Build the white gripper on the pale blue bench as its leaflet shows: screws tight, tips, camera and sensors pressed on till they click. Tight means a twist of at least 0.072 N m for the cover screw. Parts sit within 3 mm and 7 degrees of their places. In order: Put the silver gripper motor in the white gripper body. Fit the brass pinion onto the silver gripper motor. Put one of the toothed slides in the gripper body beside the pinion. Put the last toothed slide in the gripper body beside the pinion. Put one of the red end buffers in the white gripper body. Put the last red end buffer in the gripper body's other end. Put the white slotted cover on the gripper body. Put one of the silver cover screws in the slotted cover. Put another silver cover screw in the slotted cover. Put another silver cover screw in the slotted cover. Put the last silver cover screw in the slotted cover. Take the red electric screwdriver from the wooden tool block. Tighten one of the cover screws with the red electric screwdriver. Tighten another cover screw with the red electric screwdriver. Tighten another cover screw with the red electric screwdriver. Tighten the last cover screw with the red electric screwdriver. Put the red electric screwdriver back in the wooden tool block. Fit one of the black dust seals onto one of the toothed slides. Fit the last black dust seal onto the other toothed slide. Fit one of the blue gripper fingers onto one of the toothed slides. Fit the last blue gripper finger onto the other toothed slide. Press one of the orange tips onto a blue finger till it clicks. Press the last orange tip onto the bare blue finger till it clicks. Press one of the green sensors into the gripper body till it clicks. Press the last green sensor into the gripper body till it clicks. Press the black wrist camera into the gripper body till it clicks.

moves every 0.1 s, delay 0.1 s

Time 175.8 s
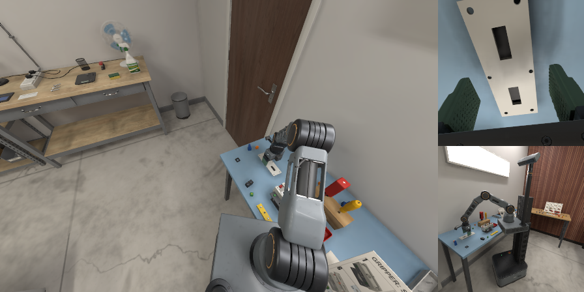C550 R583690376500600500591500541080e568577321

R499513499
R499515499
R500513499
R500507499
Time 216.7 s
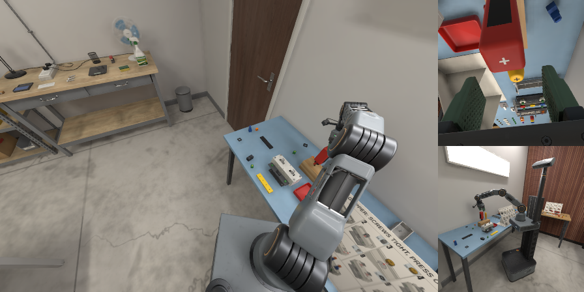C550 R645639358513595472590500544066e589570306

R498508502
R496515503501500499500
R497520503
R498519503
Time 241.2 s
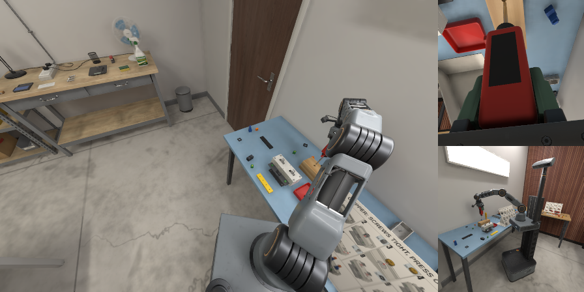C550 R644636360514595473590500544042e589570307

R499506500
R498513499
R498517499
R499513500
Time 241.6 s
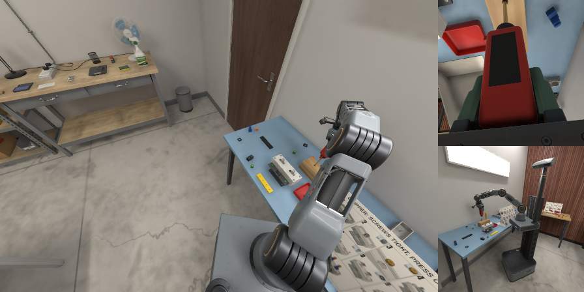C550 R643640360514595473590500544042e589571307

R500507500
hold
hold
hold
R500503500
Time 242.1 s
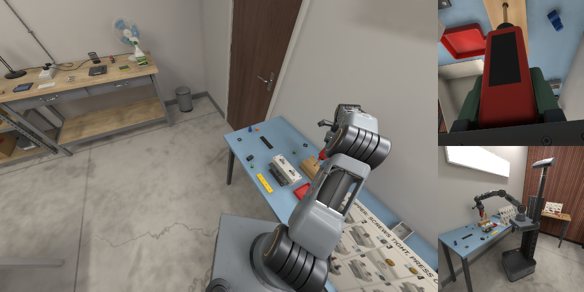C550 R643643360514595473590500544042e589572308

R500508500
R500510500
R500508500
R500505500
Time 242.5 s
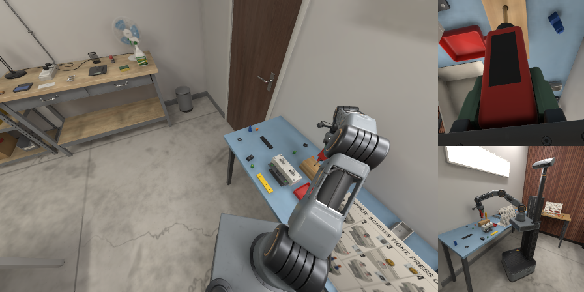C550 R643646360514595473590500544042e589573308

hold
R500499500
hold
R499500500
R499507500
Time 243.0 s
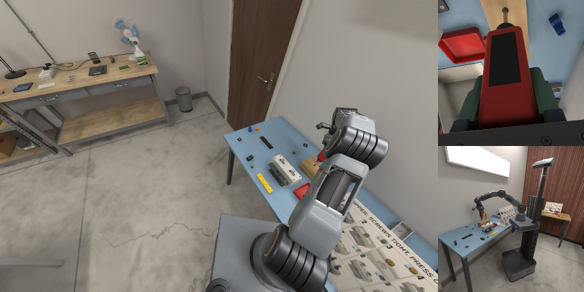C550 R643647360514595473590500544042e590573309

R500515500
R500517500
R500513500
R500506500
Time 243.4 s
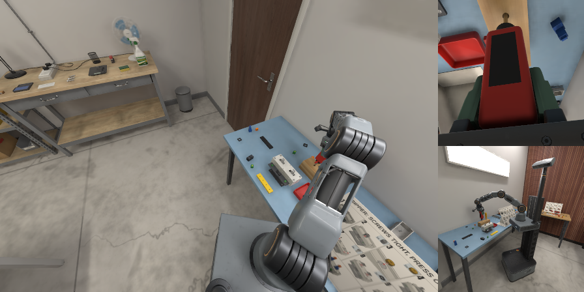C550 R643652360514595473590500544042e590575309

hold
hold
R499500499500500500514
R499500499500500500504
R500499500500500500520
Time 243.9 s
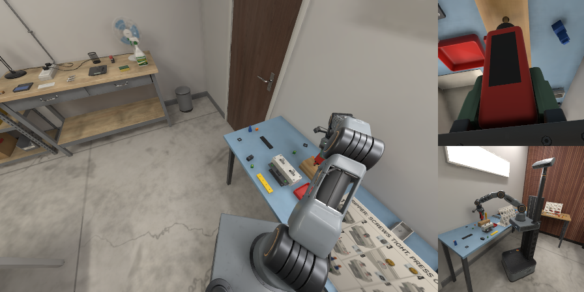C550 R643654360514595473590500544042e590576310

R500499500
hold
hold
hold
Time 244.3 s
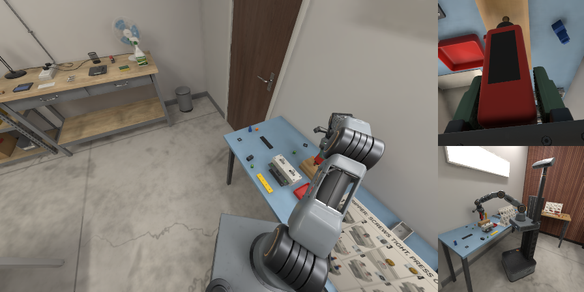C550 R643654360514595473590499544054e590576310

hold
hold
hold
R500490500
R500480500
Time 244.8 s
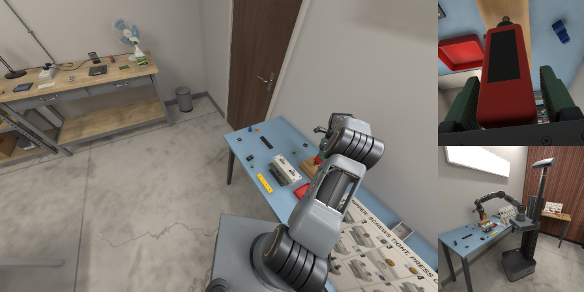C550 R643654360514595473590500544062e591576310

R500474500
R500475500
R500474501
R499474500
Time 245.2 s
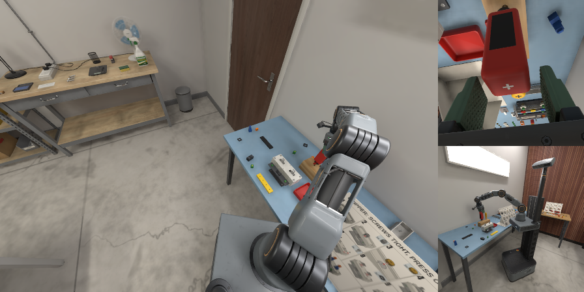C550 R643644360514595473590499544062e589572308

R499475500
R500479500
R500488500
hold
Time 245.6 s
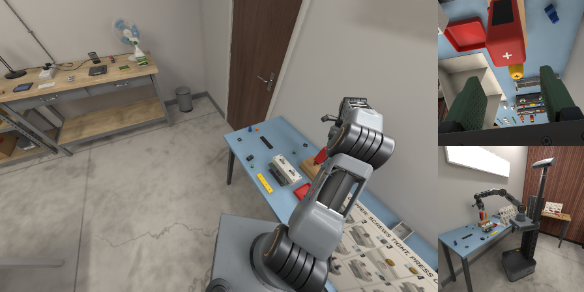C550 R643634360514595473590499544062e588569307

hold
R500500500
hold
B508500500
B522500499
B537500499
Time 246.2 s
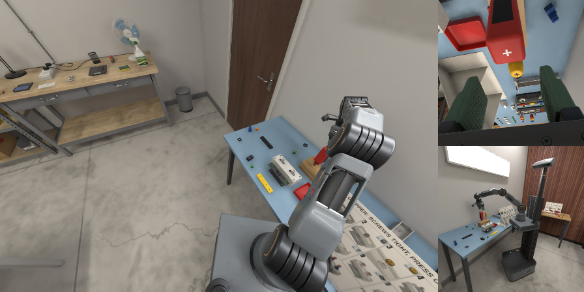C550 R643634361514595473590499544062e588569307

B549500498
B557500498
B560500498
B559500498
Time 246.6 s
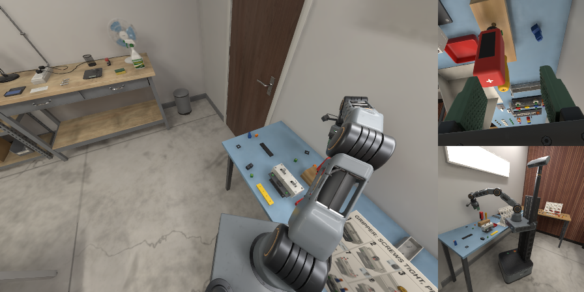C550 R643634360514595473590499544062e588569307

B553500498
B541500498
B526500499
hold
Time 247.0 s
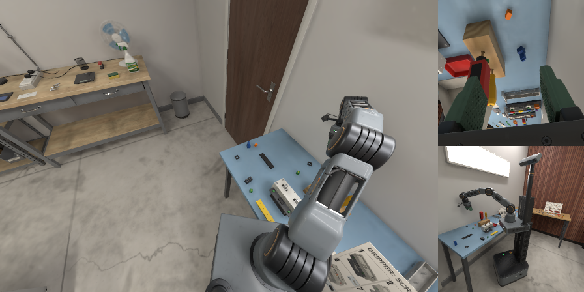C551 R643634360514595472590500544062e588569306

hold
hold
hold
hold
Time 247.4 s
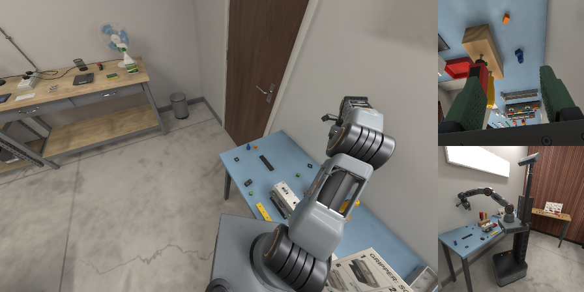C550 R643634360514595473590499544062e588569307

hold
R500501500500501500484
R501509502502506500500
R501519505505513500500
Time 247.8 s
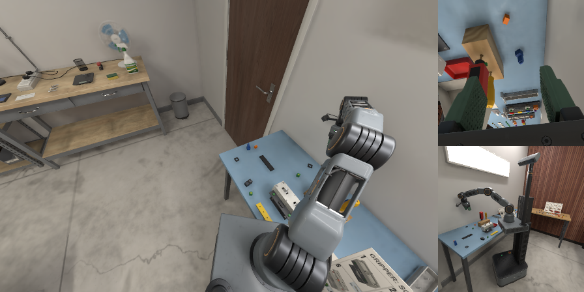C550 R643634360514595473590499543062e588569307

R502535507507519500500
R503549509508523500500
R503557509509525500500
R503557508509525500500
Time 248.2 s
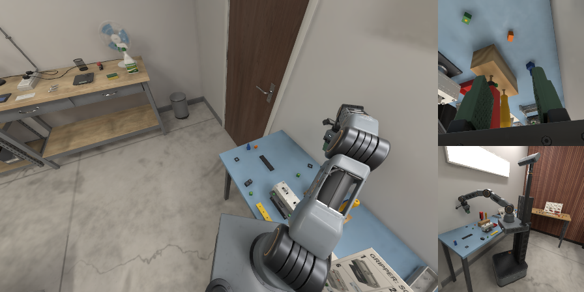C550 R644647363508597478598497520046e591575309

R503556508509525500500
R503556509509525500500
R504557509510525499500
R503554508509524499500
